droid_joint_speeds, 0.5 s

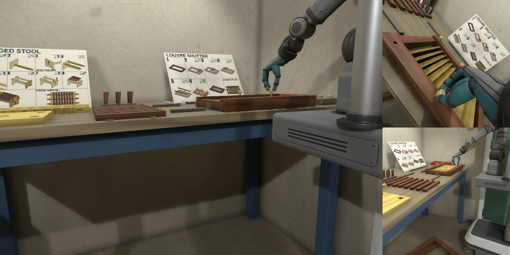R joints 112 22 113 138 -27 17 5, 414 26 878, -2 2 -100, 96 27 -1, 12, tips 13 24 105, 18 49 105, 3 48 105. Torso joints 455. Base. Camera -389 582 893, 94 -29 -17, -30 -95 -2

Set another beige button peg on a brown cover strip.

[-0.08, -0.03, -0.10, 0.01, 0.01, -0.06, -0.02, 1.00, 0.000, 0.000, 0.000, 0.000, 0.000, 0.000, 0.000, 0.000, 0.000, 0.000, 0.000, 0.000, 0.000]
